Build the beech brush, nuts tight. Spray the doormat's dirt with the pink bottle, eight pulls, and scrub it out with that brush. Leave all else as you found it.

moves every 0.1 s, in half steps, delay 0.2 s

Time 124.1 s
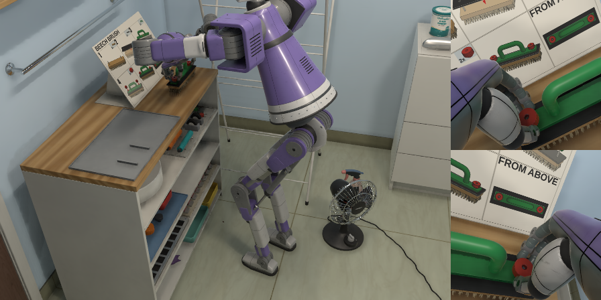C536 R449752776489598487424500565020t514530624i524565625m506564625r490541562e544729778 L436752737507599515591500459019t516470624i523435625m506436624r490460562e423683655

R498500499501538498500t500500499i500501500m500501500r500500502 L495498502503538499500t500500499i500499500m500500499r500500501
Rt500499500i500501500m500502500r500500502 Lt500501500m500498500r500500502
R500500500501498498500t500499500i500502500m500502500 L500500500500498500500t500501500i500498500m500498500
R501500498501468498500t500498500i500503500m500502500 L503500499500468500500t500502500i500498500m500497500e501510513
R503500499500428500500t500497500i500504500m500504500 L506500496500430500500t500503500i500496500m500496500
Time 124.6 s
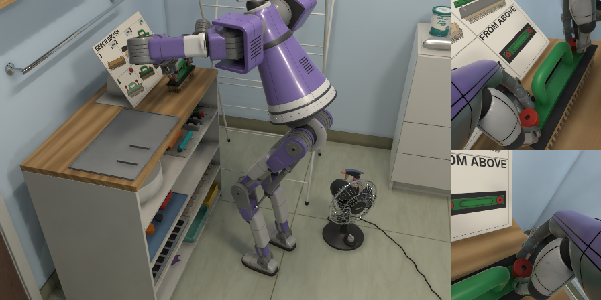C536 R448752776483598494466500594023t514528624i524566625m506565625r490541562e534734768 L435752738514599510558500419022t516472624i524434625m506435624r490459561e422677645

R504500502500402500500t501495500i500505500m500507500r500500502 L508500497500404500500t500503500i500496500e508538562
R501500503500394500500m500507500 L506500501500394500500
R498500504497396501500t501497500m500504500r500499503 L505500504499396502500t500502500m500499500e522538595
R498498506497396501500m500501500 L504500502499394502500t499502500i500499500m500498500r500500502
R496498505497394501500m500499500 L503500503499394502500t499503500m500498500r500500503e536542592
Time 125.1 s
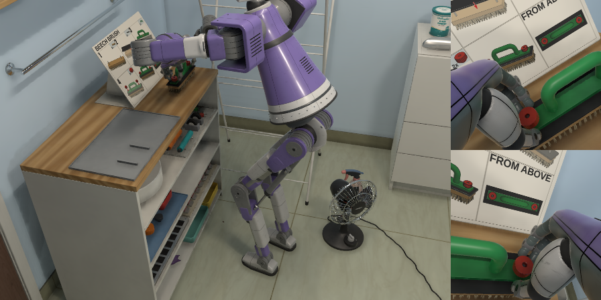C536 R449752776491599487418500557034t515523624i524571625m506572625r490541564e544728778 L436752737506598516594499467030t516475624i524429625m506430624r490459562e424684656

R492498503497396501500t500501500i500499500 L500502500499396502500t499500501i500500501m500499501r500500503
R491496500497424503500t500504500i500495500m500493500 L500500500497424501500t499497501i500504500m500506501r500500502
Rt500509500m500490500 Li500505500m500509501
R499500497500494500500t500504500i500495500m500495500 L500500500t500495500i500506500m500505500
R501500498500504500500t500503500i500495500m500495500 L501500498500502500500t500494500i500505500m500504500
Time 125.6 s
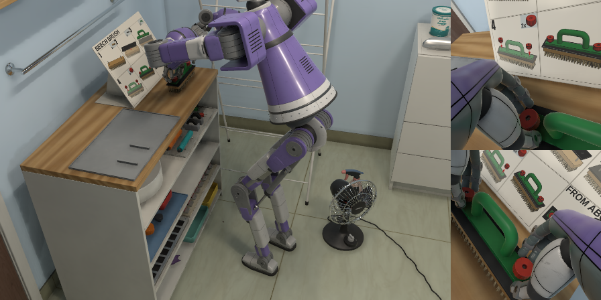C536 R448752777505598483403500475033t515523624i524570625m506571625r490540566e541717787 L436752738491598515587500550032t515476625i524429626m506430625r490459565e432694676

R504502500500532500500t500498500i500498500m500499499 L500500500500532500500t500498500i500501500m500501500e485482480
R508502501500570500500t500503500m500497499 L500500500500570500500t500494498i500501499m500504499r500500499
R509500500500594500500t501508498i499498499m500496498r500500497e539532480 L501500498500596500500t501490497i499504499m500505498r500500497e463458430
R504498495500604500500t501511498i499497499m500495499 L501500498500604500500t501487496i499507498m500506497
R501500494500604500500t502511497i499497499m500494498r500500497 L499500497501604498500i499508498r500500497e470456409
